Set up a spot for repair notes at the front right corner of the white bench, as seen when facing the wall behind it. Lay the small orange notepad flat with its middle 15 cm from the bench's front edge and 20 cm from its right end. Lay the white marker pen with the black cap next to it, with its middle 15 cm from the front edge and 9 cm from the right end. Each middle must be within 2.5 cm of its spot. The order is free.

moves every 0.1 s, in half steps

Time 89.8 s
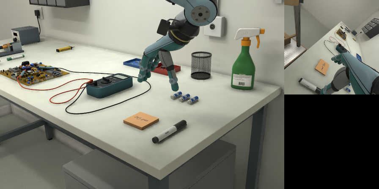C522 R507571450499600501425498566096t515490623i521604625m504603625r487604621l473601604e457463417

done
